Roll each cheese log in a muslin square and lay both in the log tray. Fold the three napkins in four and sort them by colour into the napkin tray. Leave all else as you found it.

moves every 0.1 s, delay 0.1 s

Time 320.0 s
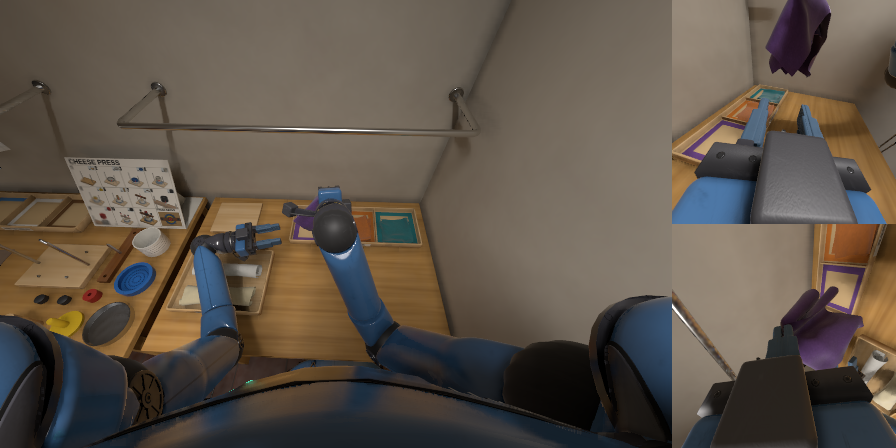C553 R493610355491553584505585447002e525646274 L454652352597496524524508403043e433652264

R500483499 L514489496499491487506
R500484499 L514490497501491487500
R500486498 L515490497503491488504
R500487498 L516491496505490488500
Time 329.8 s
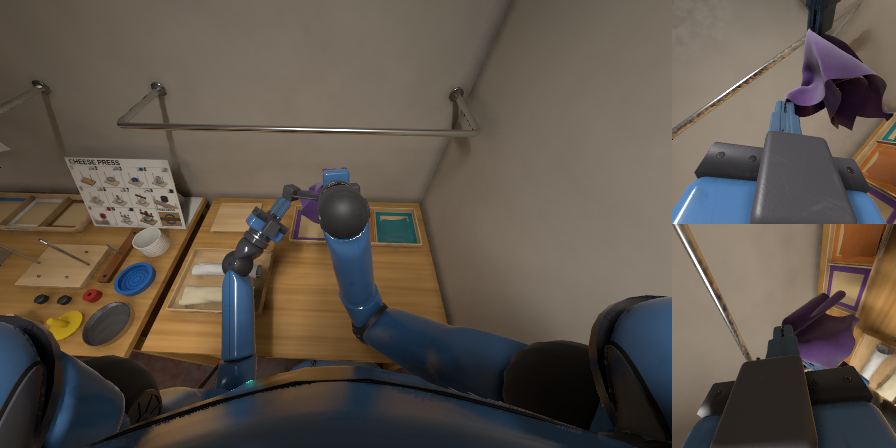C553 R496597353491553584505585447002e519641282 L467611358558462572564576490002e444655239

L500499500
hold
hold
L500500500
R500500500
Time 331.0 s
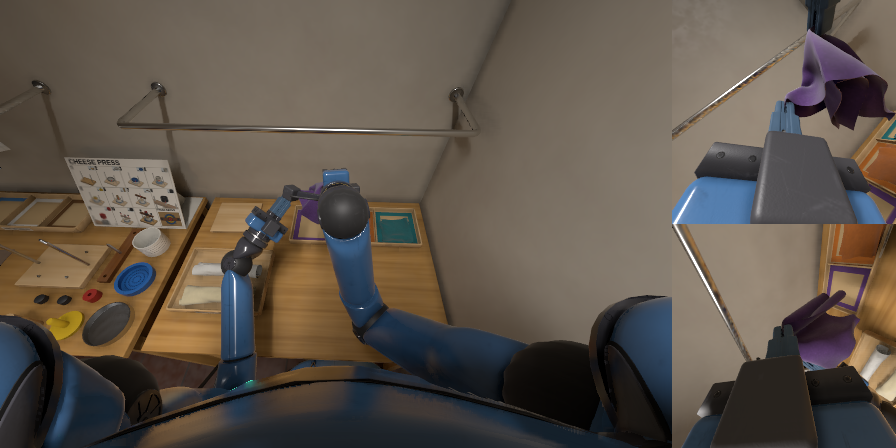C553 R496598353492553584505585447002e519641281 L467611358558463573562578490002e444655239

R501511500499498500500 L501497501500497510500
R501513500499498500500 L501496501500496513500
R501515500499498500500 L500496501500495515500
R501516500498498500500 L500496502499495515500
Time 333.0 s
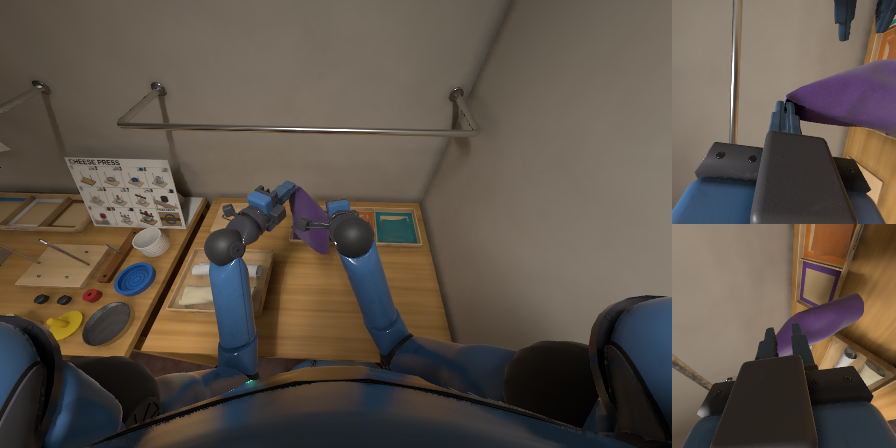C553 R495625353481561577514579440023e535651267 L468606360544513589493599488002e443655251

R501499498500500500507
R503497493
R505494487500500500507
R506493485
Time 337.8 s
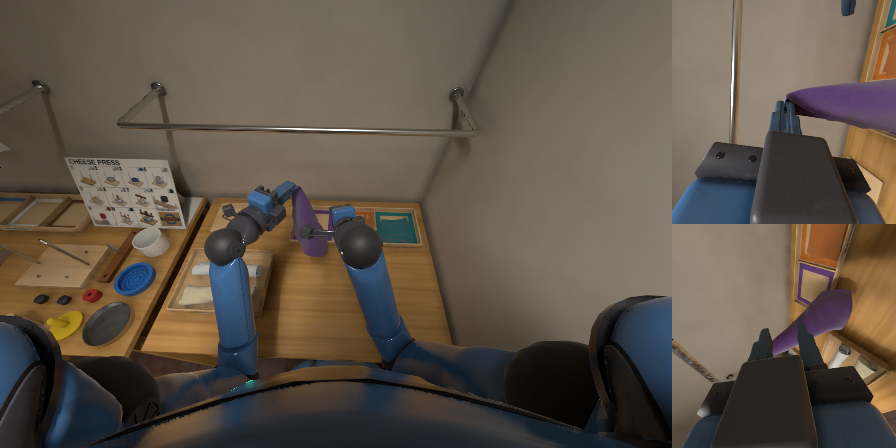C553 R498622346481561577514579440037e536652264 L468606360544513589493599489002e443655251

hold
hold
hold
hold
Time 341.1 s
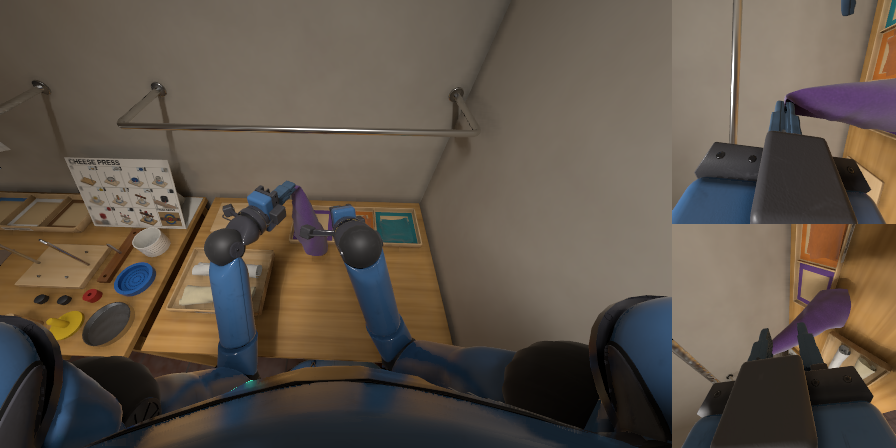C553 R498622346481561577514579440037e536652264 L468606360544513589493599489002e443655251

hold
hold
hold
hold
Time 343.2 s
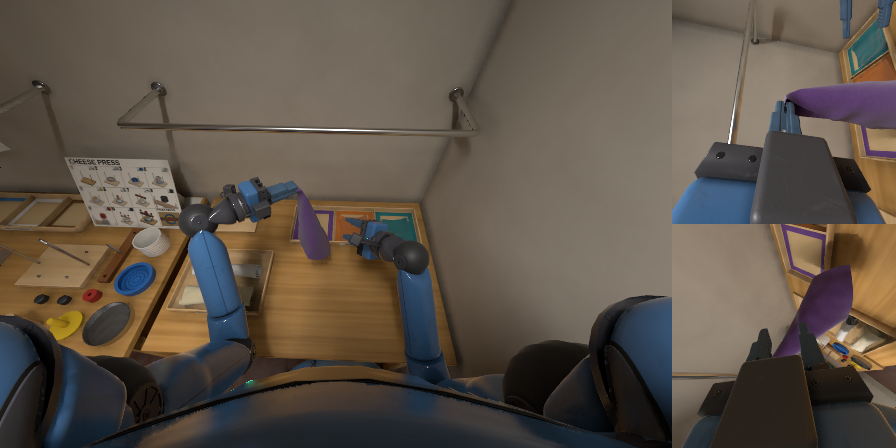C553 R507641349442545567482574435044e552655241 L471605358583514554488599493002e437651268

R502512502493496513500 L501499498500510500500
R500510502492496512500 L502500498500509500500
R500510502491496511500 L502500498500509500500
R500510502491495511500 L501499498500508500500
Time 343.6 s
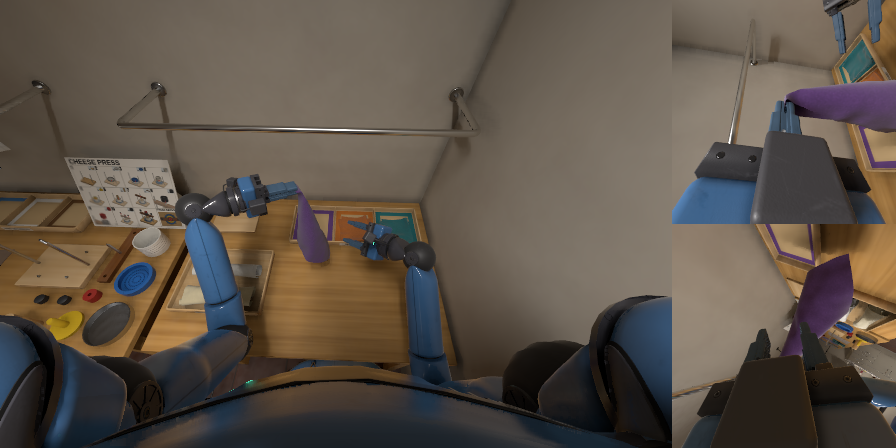C553 R507646350430541558474561426044e551655242 L472605357590514541487599495002e435649274

R500510503491495512505 L501499498500508500500
R500510503491496512500 L502499498500509500500
R500510503491496511503 L502500498500509500500
R500510503491495511500 L502500498500509501500
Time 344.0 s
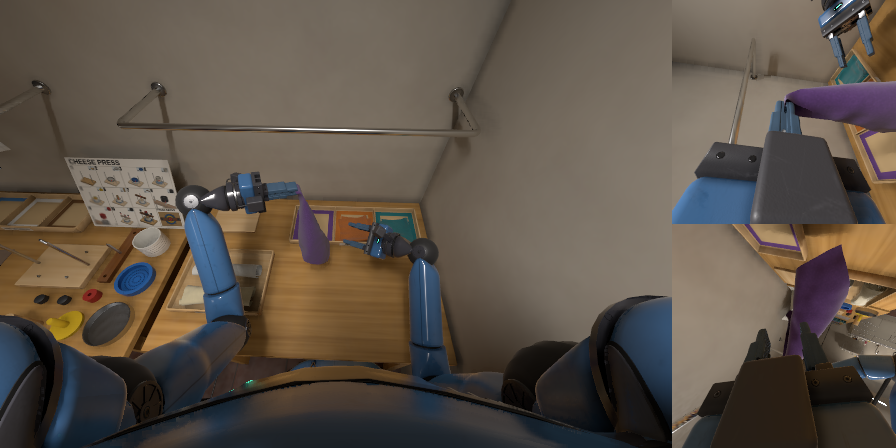C553 R507650351419534548469545416049e551655247 L472605356595514529486599497002e433647278

R500510504491495512500 L502500497500508501500
R500510505491496512500 L502499498500508500500
R500510504490496512500 L502499498500509500500
R500510505491496511500 L502499497500509500500
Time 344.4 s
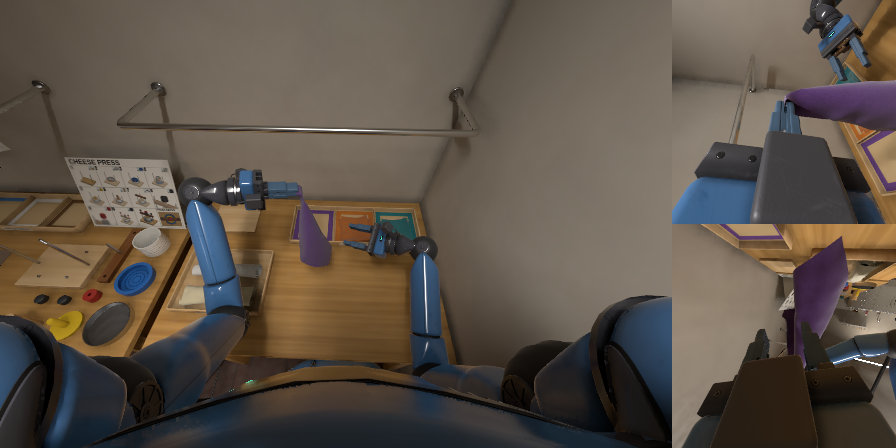C553 R507655353411524538469527409047e552655252 L473605355598515517485599498002e432645283

R499510505491495511500 L502499497500508500500
R499509505491495511500 L502499498500508500500
R500509505491496511500 L502500498500508500500
R500508504493497510505 L502500498500507500500
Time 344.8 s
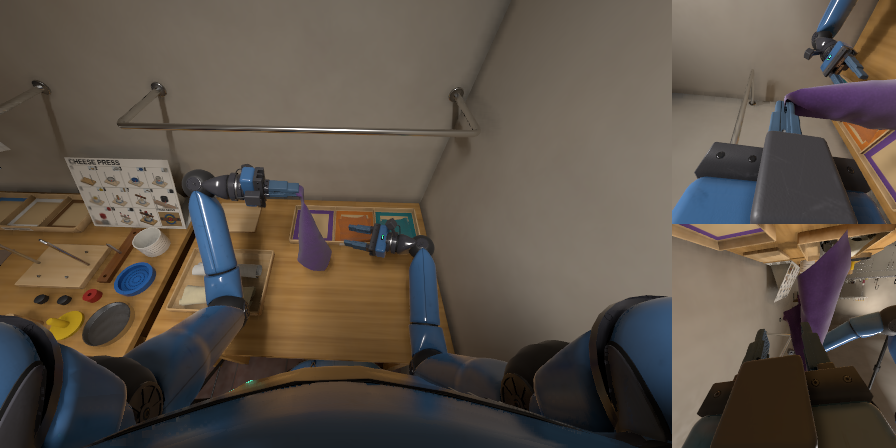C553 R507659355405513529472509404047e553654259 L474605354599514505486599500002e432642287

R500506503494498508500 L501499498500506501500
R500504502496498505500 L501499498500504501500
R500502501498498503500 L500500499500502500500
R500501500499499501497 L500500500
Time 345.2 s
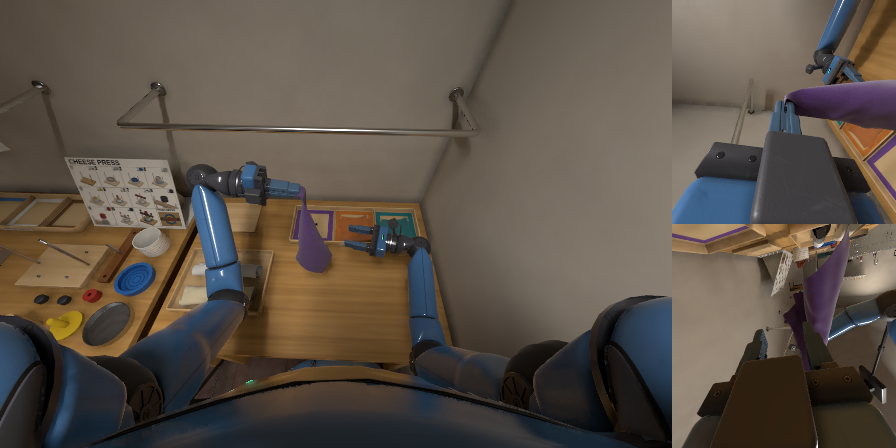C553 R507661356403506525475501403052e553653262 L474605353599515498485599501002e432641290

hold
hold
hold
hold
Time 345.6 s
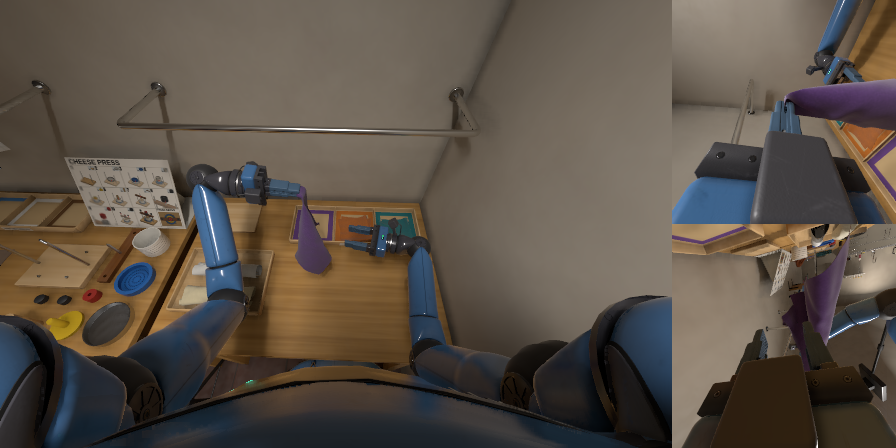C553 R507662356403506525475500403050e553653262 L474605354599515498485599501002e432641290

hold
hold
hold
hold
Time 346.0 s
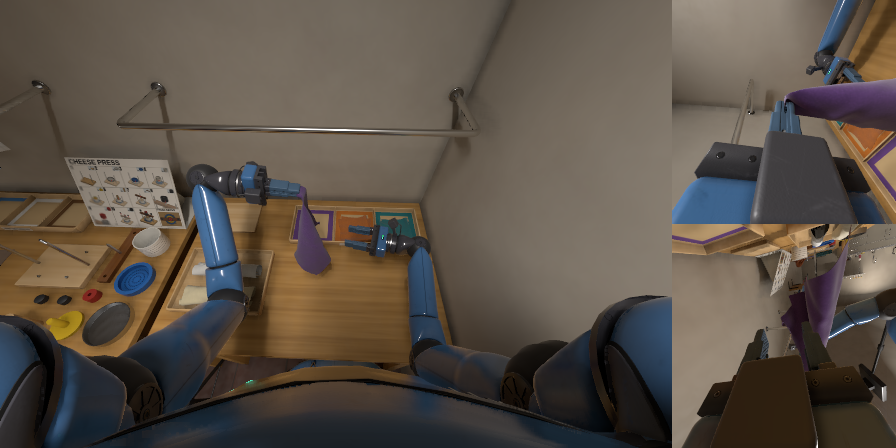C553 R507662356403506525475500403050e553653262 L474605353599515498485599501002e432641290

hold
hold
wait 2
R498498501
R496495503500499499503
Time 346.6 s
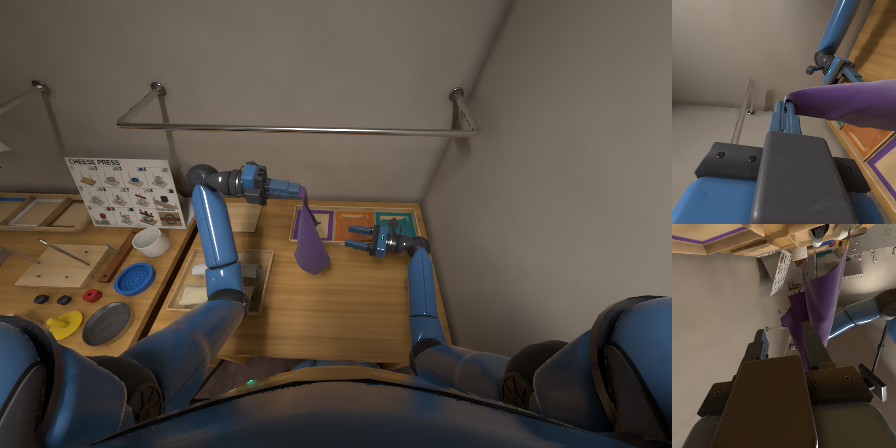C553 R507662356403506525475500403050e553653262 L474605353599515498485599501002e432641290

R493492505500497498500
R490490507499495497496
R487489508499494496500
R485489508500494496494
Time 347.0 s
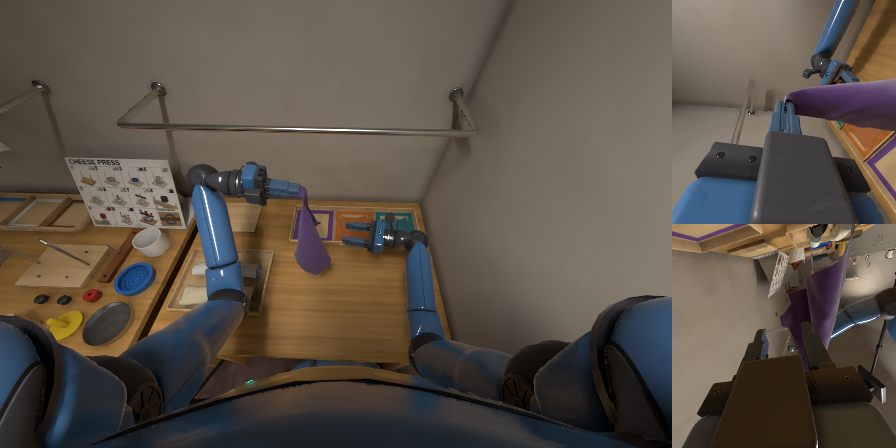C553 R503658359402510519481500402053e553652269 L474605354599515498485599501002e432641290

R484490508500494496500
R483491506499493495488
R482493505499492495500
R480495504500492495500
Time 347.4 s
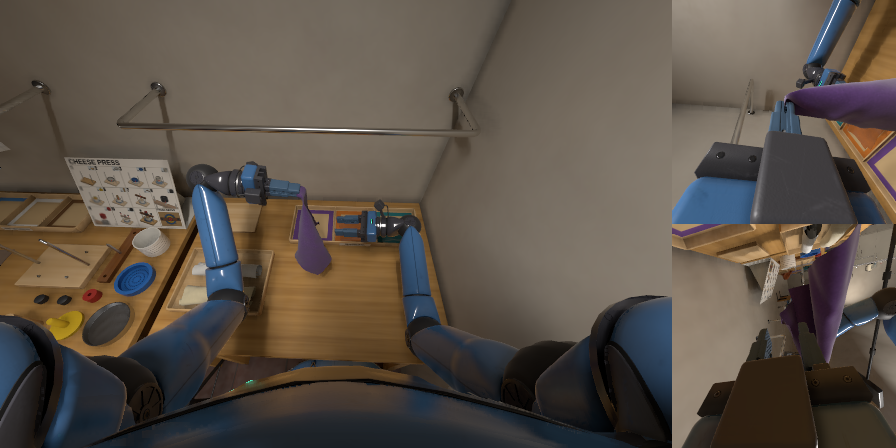C553 R496654362402517509491500400041e551649278 L474605354599515498485599501002e432641290

R479497502500494496500
R479500501499496497496
R480503500
R483504500
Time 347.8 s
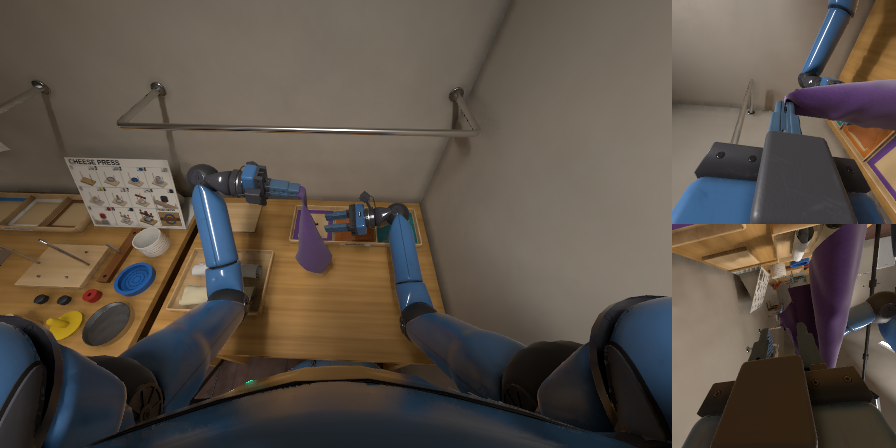C553 R487653363402522501499500400037e548647283 L474605353599515498485599501002e432641290

R488503500
R493502499
R497502499
hold
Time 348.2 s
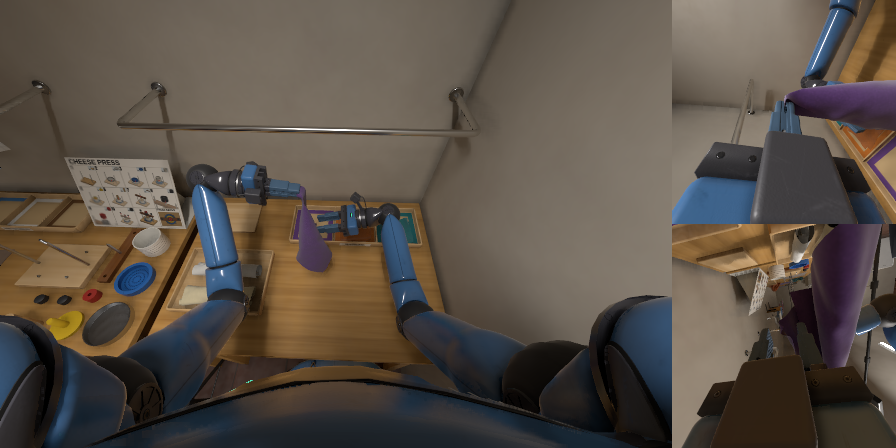C553 R482655363402522501499500400037e547647283 L474605354599515498485599501002e432641290

hold
R500499500
hold
hold
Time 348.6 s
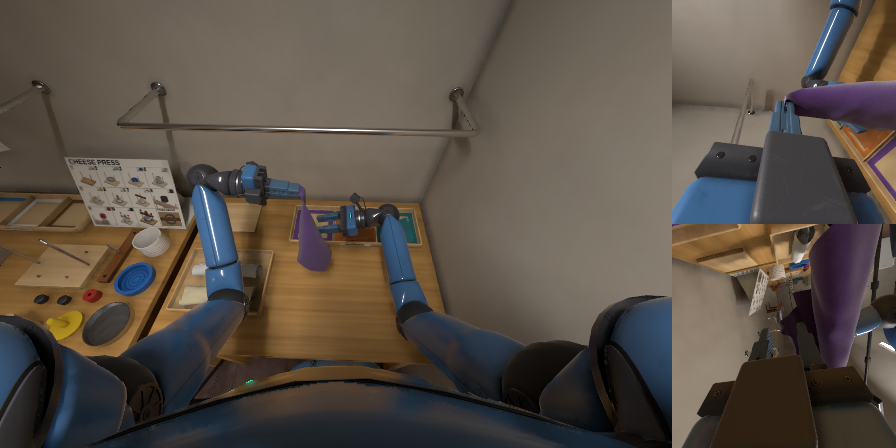C553 R482655363402522501499500400037e547647283 L474605354599515498485599501002e432641290

hold
hold
hold
hold
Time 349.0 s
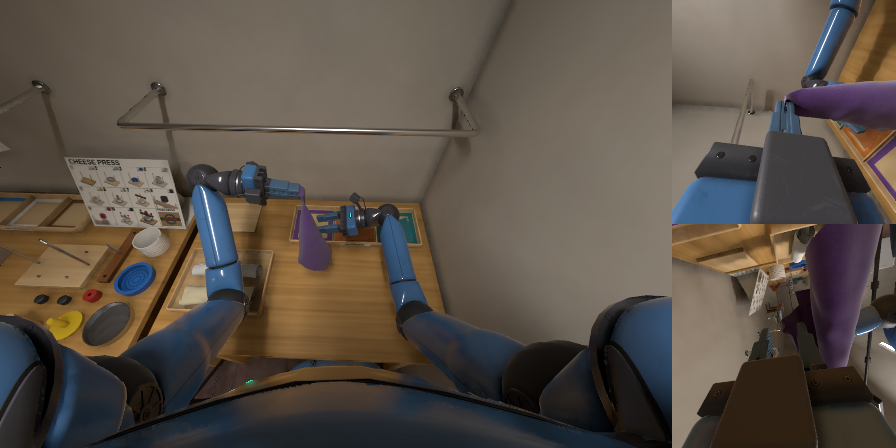C553 R482655363402522501499500400037e547647283 L474605353599515498485599501002e432641290

hold
hold
hold
hold
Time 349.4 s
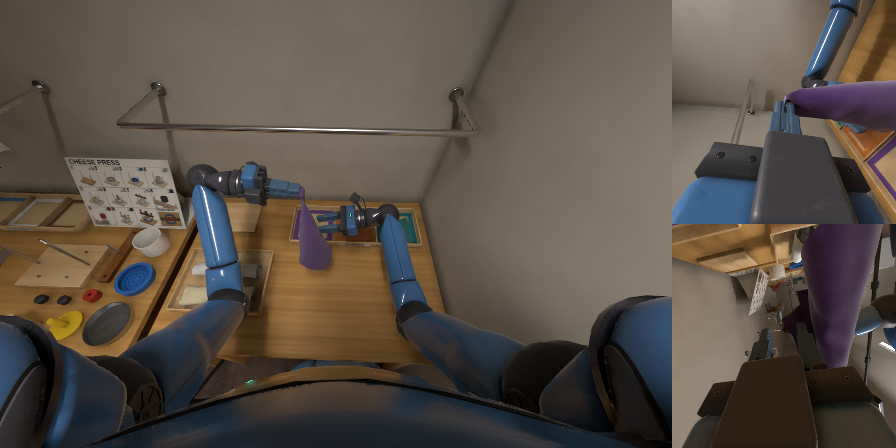C553 R482655363402522501499500400037e547647283 L474605354599515498485599501002e432641290

hold
hold
hold
hold
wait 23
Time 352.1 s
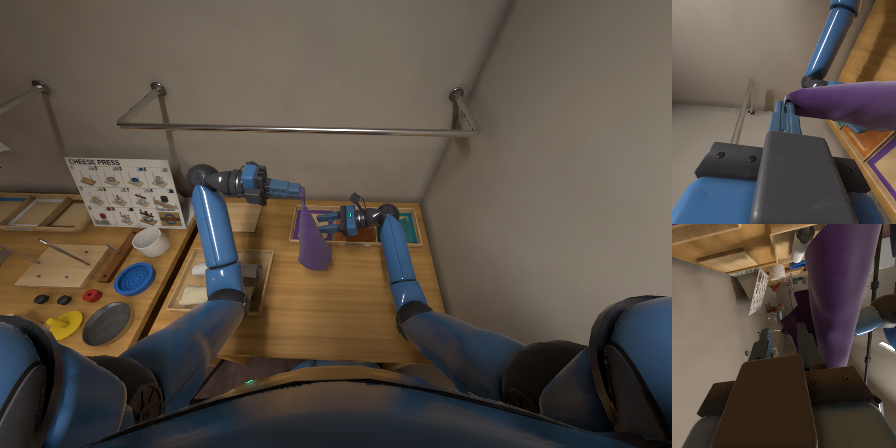C553 R482655363402522501499500400037e547647283 L474605354599515498485599501002e432641290

hold
hold
hold
hold
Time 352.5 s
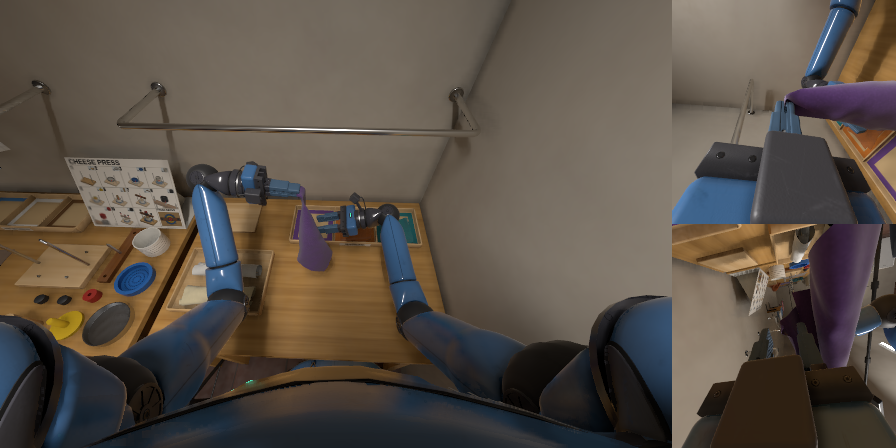C553 R482655363402522501499500400037e547647283 L474605354599515498485599501002e432641290

hold
hold
hold
hold
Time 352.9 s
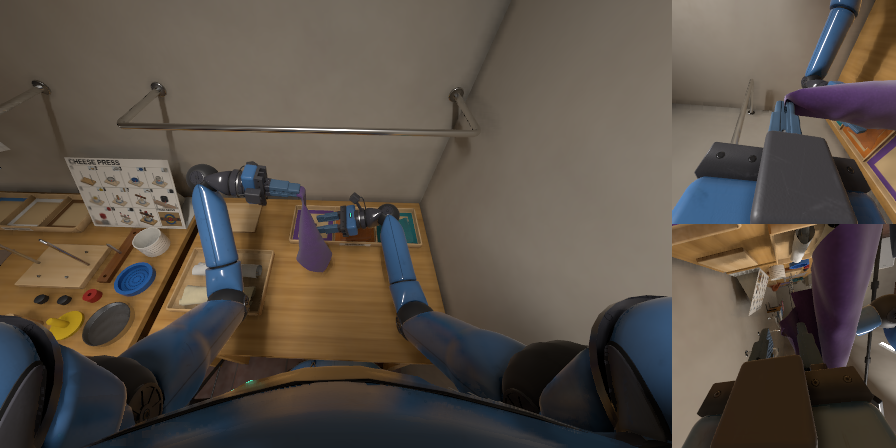C553 R482655363402522501499500400037e547647283 L474605354599515498485599501002e432641290

hold
hold
hold
hold
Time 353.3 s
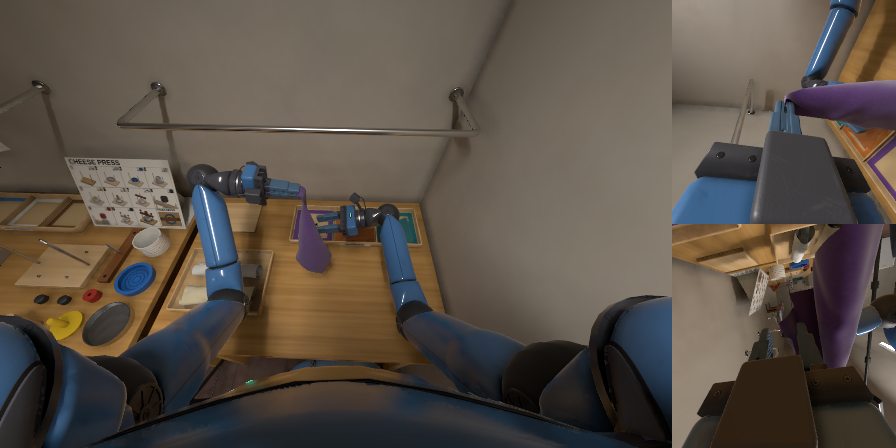C553 R482655363402522501499500400037e547647283 L474605354599515498485599501002e432641290

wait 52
R495501499500500500497
R489503499500500500495
R486504499
R487504499501500500505
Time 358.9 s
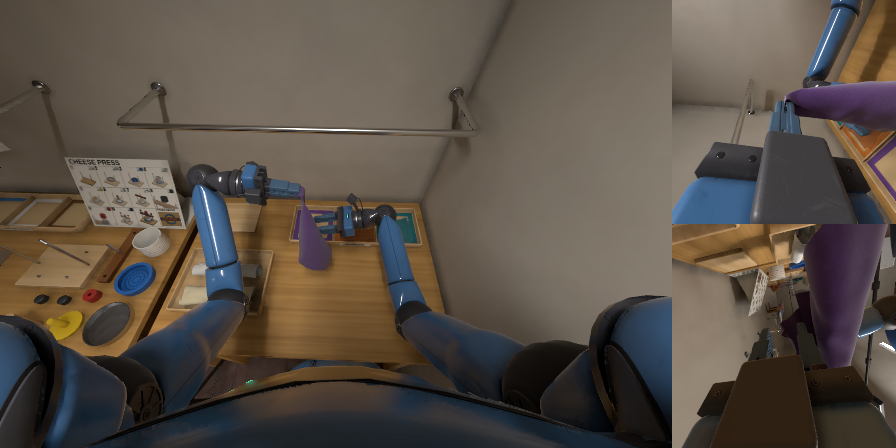C553 R479656363402522501499500400036e546647283 L474605354599515498485599501002e432641290

R493503499
R498501499
hold
R500499499500500500468
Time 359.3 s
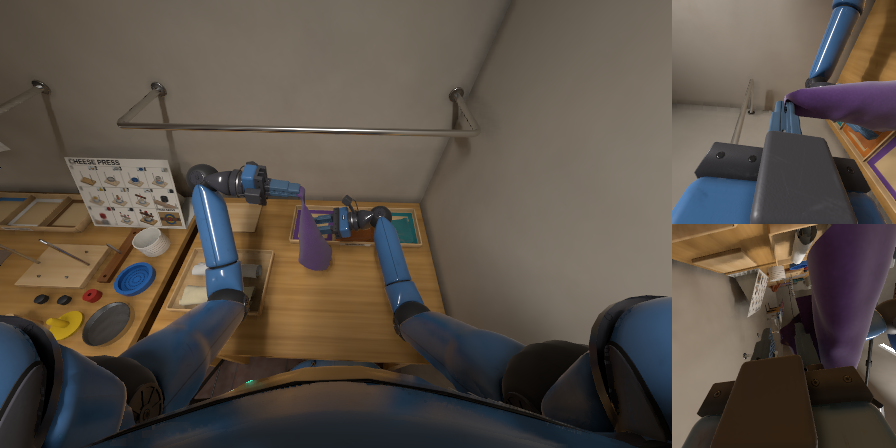C553 R476657363402522501499500400032e545647283 L474605354599515498485599501002e432641290

hold
hold
hold
hold
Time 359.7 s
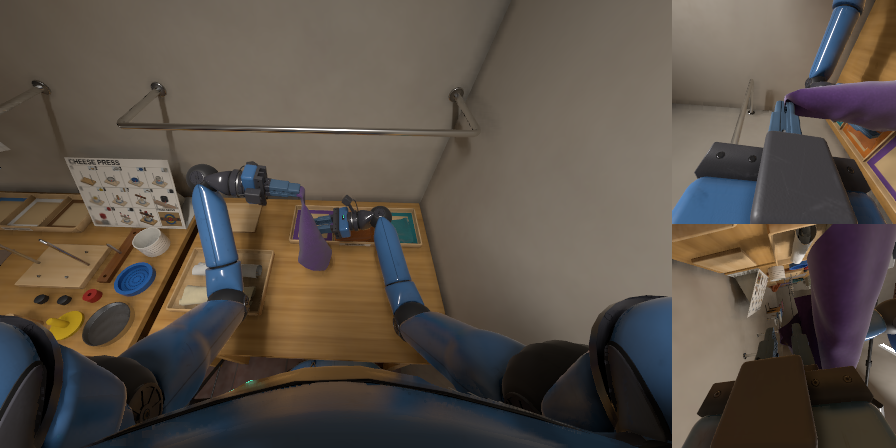C553 R476657362402522501499500400009e545647282 L474605354599515498485599501002e432641290

hold
hold
hold
hold
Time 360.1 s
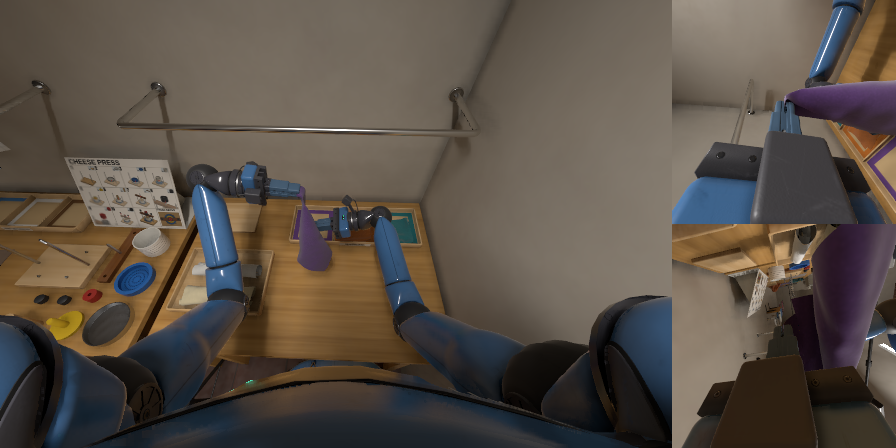C553 R476657362402522501499500400002e545647282 L474605354599515498485599501002e432641290

hold
hold
hold
hold
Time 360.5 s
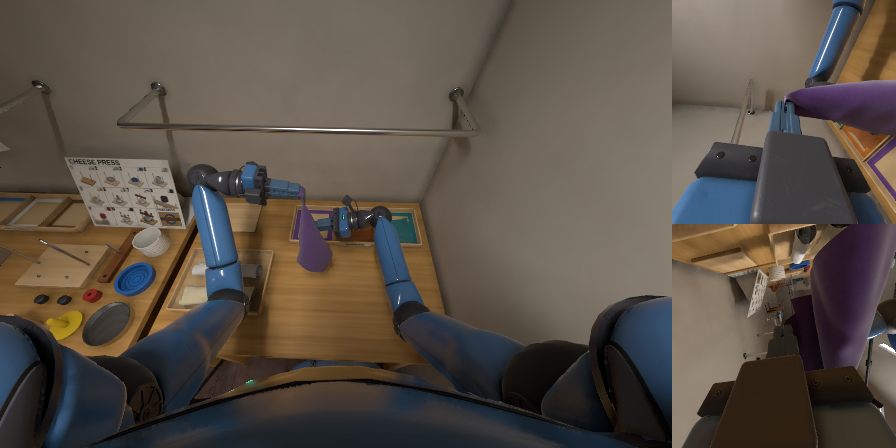C553 R476657362402522501499500400002e545647282 L474605354599515498485599501002e432641290

hold
hold
L500500500501498500500
R500500501 L500500500503495500500
L500500500505491499500
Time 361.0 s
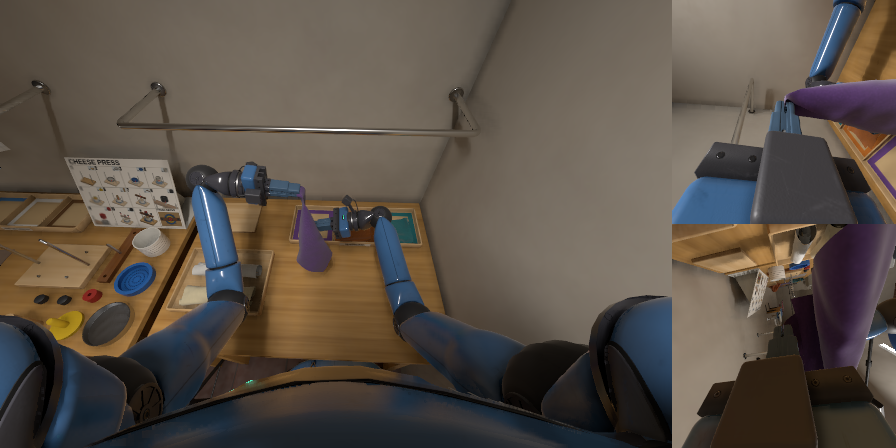C553 R476657363402522501499500400002e545647283 L474605354599515502485599502002e432642288

R500499501 L500500499506487499500
L500501499507485499500
R500499500 L500501500508484499500
R500500501 L500502500508484499500
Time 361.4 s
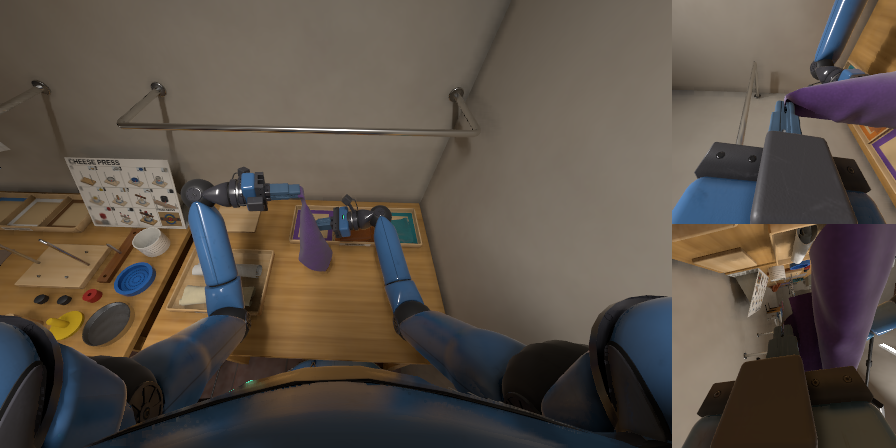C553 R476657363402522501499500400002e545647283 L474605354597512521486599508002e433646281

L500502500507485499500
L501502500507485500500
R500499501 L501501500507484500500
R501499501 L500501500507485500500
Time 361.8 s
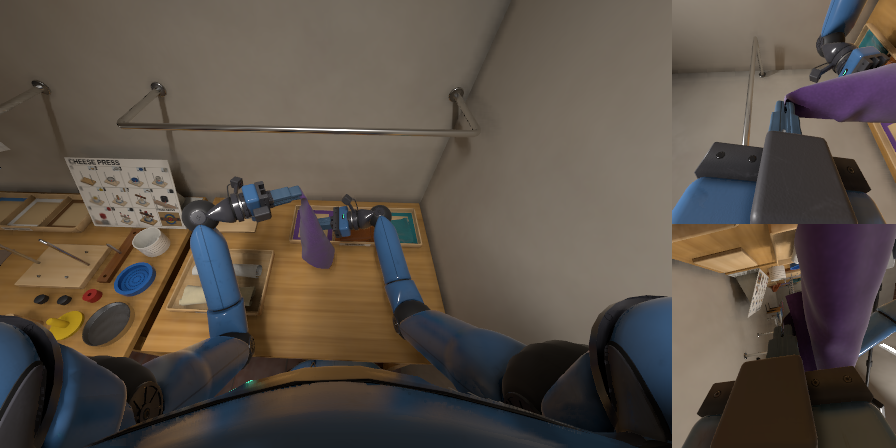C553 R476657363402522501499500400002e545646283 L475606354589508545483597516002e437651268

R501500501 L500501500507485501500
L500502500507485502500
R500500501501499500500 L500502500508485503500
R500499501 L500502500508485504500
